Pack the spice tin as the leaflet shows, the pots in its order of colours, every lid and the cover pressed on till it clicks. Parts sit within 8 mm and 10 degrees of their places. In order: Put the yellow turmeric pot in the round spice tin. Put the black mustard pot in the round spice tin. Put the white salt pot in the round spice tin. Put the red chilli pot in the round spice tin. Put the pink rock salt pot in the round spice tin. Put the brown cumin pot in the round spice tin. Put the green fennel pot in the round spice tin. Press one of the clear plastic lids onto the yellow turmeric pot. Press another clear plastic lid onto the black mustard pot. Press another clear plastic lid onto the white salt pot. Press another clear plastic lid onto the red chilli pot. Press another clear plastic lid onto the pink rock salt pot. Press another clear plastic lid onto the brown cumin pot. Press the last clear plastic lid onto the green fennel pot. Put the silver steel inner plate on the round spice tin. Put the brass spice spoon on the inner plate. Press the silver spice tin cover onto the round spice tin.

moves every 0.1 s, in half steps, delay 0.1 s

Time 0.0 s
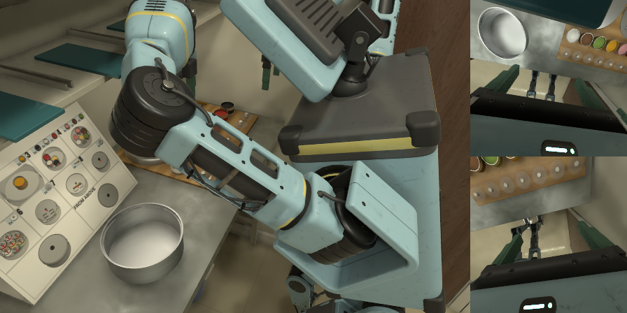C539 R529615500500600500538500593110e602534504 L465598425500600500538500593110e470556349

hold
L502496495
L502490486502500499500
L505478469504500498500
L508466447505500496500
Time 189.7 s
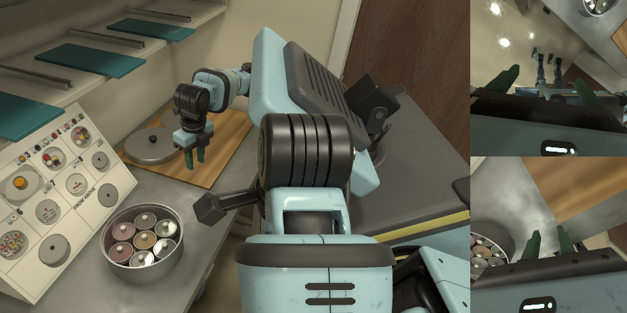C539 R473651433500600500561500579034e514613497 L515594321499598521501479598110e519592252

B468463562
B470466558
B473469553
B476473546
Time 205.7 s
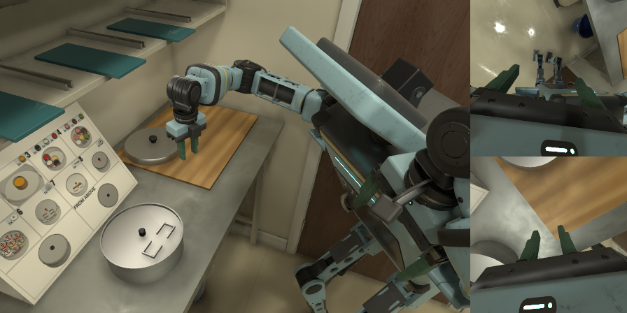C539 R466653450500600500567500574036e510616511 L554594329493598520472479594110e582591265

R505502609500490500500
R501502608502490500500
R497502607502490500500
R493506608500490498500
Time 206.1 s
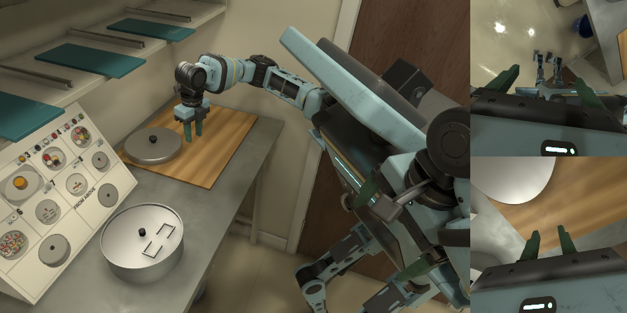C539 R467654473499600500562501579036e523616524 L554594329493598520472479594110e582591265

R492508612500490498500
R492508610502490500500
R493506608502490500500
R493504606500490500500
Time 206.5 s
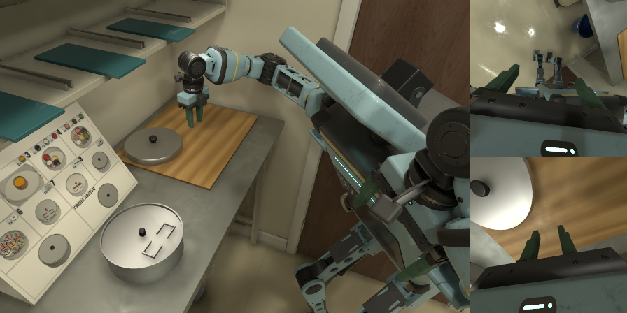C539 R466655497500600500555500583036e533617531 L554594329493598520472479594110e582591265

R495504608500490500500
R492504610502490500500
R491504607502490500500
R491504607500490500500
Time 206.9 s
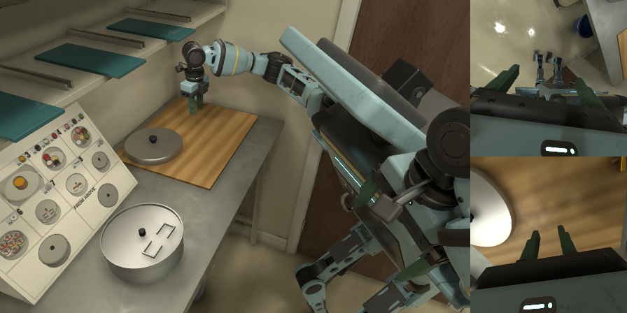C539 R464656520500600500549500587036e538617533 L554594329493598520472479594110e582591265

R491504607500490500500
R491506607502490500500
R491506605501492502500
R492510597501492502500
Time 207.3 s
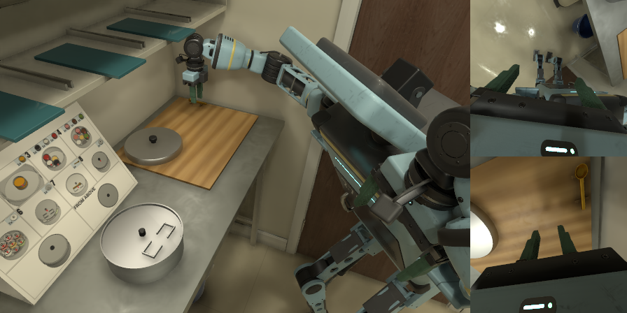C539 R463657543501600499542500591036e537617533 L554594329493598520472479594110e582591265

R492514587502492500500e462492478 Le500500500
R492518570502492500500e460492477
R494522554502494500500e464494478
R498524531
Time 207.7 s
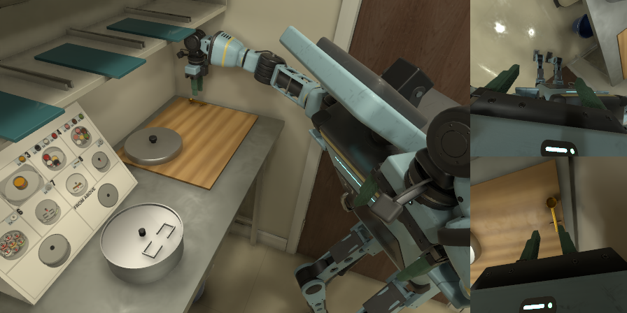C539 R462660562500600499537501593036e530616529 L554594329493598520472479594110e582591265

R497516514
R497510503
hold
R500502498
